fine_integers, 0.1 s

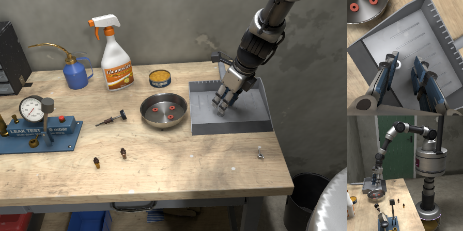R 627 189 45, 26 27 -93, 74 -68 1, 37. Camera -144 309 657, 76 4 -65, 0 -100 -7
62717,18949,4537,-27017,-11886,-5218,3683

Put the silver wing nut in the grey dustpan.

60335,17990,7035,-26981,-11442,-5128,3682
